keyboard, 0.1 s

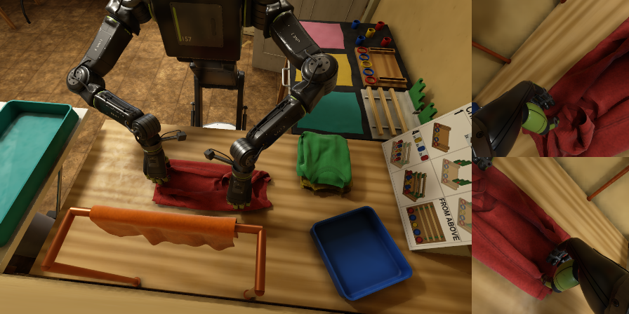R -253 780 409, 1 95 33, -2 33 -95, 26, tips 15 26 124, 21 67 125, 4 68 125, -13 68 122, -28 70 109. L 2 768 316, 7 94 32, 21 -33 92, 23, tips 15 -28 124, 21 -66 125, 4 -66 125, -13 -66 122, -27 -68 109. Base. Camera 812, 0 86 52, 100 0 0

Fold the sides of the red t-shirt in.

R> a1 r8 s2 k1 x1 L> r8 s3 k1 x1
